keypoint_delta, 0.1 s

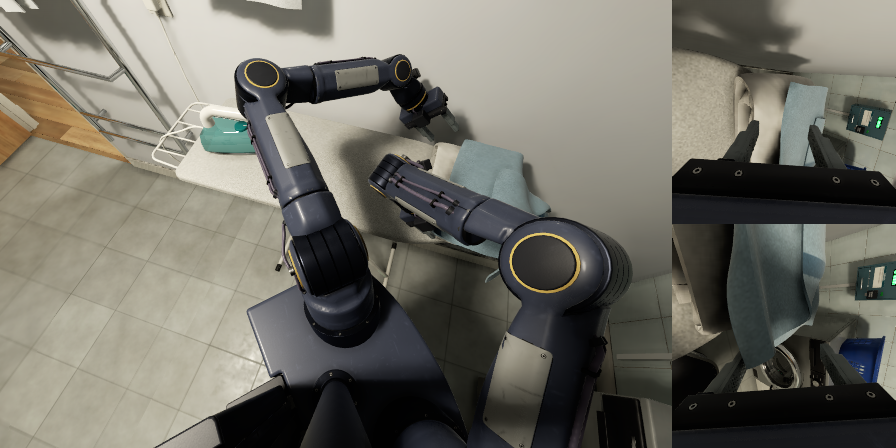R 270 586 272, 73 65 -22, 62 -76 -19, 90. L 294 565 564, 73 67 -14, 64 -74 -21, 62. Camera 1585, 0 90 44, 100 0 0

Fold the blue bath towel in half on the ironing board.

R503488517501499499500499499 L500500500
